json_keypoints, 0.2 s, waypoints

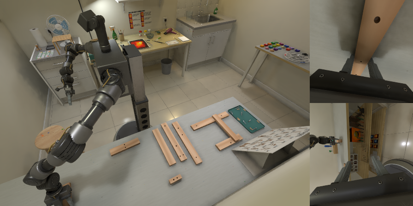R 452 -113 128, 14 80 -58, 25 -59 -77, 60. L 519 617 20, -1 42 -91, -100 -4 0, 39. Base. Camera 93 926 975, -26 -64 -73, -92 39 -2
{"right": {"points": [434.6, -209.3, 197.1, 442.0, -88.9, 158.7, 461.7, -136.6, 97.2]}, "left": {"points": [520.3, 566.3, 128.3, 488.9, 616.1, 19.6, 548.2, 618.2, 19.7]}, "base": [0.0, 0.0, 0.000]}

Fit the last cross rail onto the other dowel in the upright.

{"right": {"points": [433.1, -208.5, 210.0, 435.8, -86.3, 177.3, 462.5, -129.8, 115.3]}, "left": {"points": [519.6, 564.7, 144.9, 492.9, 613.7, 35.9, 542.4, 615.5, 35.8]}}
